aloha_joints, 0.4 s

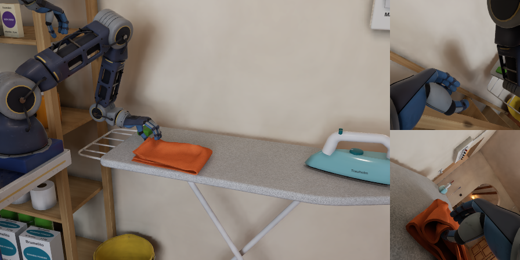R joints 28 60 25 123 75 -94 -4, 574 -369 932, 0 -59 -81, 0 -81 59, 32, tips 13 17 105, 17 62 105, 3 62 106, -10 62 102. L joints -73 -21 -24 126 126 -45 -113, 519 -55 1295, 17 -3 -98, -97 18 -18, 31, tips 12 -18 104, 18 -61 105, 3 -61 105, -11 -61 103. Torso joints 629. Camera -602 -962 1465, 88 32 -36, 35 -94 0
[-1.278, -0.359, -0.428, 2.192, 2.205, -0.777, -1.972, 0.38, 0.012, -0.018, 0.104, 0.018, -0.061, 0.105, 0.003, -0.061, 0.105, -0.011, -0.061, 0.103, 0.495, 1.048, 0.438, 2.151, 1.317, -1.643, -0.076, 0.39, 0.013, 0.017, 0.105, 0.017, 0.062, 0.105, 0.003, 0.062, 0.106, -0.010, 0.062, 0.102, 0.629]

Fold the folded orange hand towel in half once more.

[-1.278, -0.359, -0.428, 2.192, 2.205, -0.777, -1.972, 0.38, 0.012, -0.017, 0.104, 0.018, -0.061, 0.105, 0.003, -0.061, 0.105, -0.011, -0.061, 0.103, 0.488, 1.057, 0.439, 2.147, 1.321, -1.647, -0.071, 0.20, 0.013, 0.026, 0.105, 0.017, 0.054, 0.105, 0.003, 0.053, 0.106, -0.010, 0.053, 0.102, 0.629]
